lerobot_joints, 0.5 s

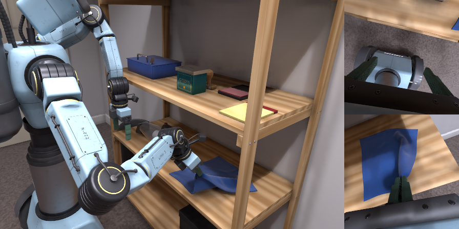R joints -5 54 -11 116 30 -64 39, 424 -396 582, 56 -7 -83, -12 -99 0, 3. L joints 123 -18 -137 110 -61 31 -84, 287 -46 647, -1 1 -100, -1 -100 -1, 110. Torso joints 57. Camera -114 -951 1132, 55 74 -38, 80 -60 0
{"right_j1.pos": -5.1, "right_j2.pos": 54.1, "right_j3.pos": -10.9, "right_j4.pos": 116.0, "right_j5.pos": 30.3, "right_j6.pos": -64.3, "right_j7.pos": 38.5, "right_grip.pos": 3, "left_j1.pos": 123.4, "left_j2.pos": -18.0, "left_j3.pos": -136.5, "left_j4.pos": 110.1, "left_j5.pos": -60.9, "left_j6.pos": 31.1, "left_j7.pos": -84.0, "left_grip.pos": 100, "t1.pos": 57.4}

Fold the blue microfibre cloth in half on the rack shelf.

{"right_j1.pos": -0.8, "right_j2.pos": 46.2, "right_j3.pos": -17.1, "right_j4.pos": 120.5, "right_j5.pos": 20.1, "right_j6.pos": -73.5, "right_j7.pos": 44.5, "right_grip.pos": 4, "left_j1.pos": 123.4, "left_j2.pos": -18.0, "left_j3.pos": -136.5, "left_j4.pos": 110.1, "left_j5.pos": -60.9, "left_j6.pos": 31.1, "left_j7.pos": -84.0, "left_grip.pos": 100, "t1.pos": 57.4}
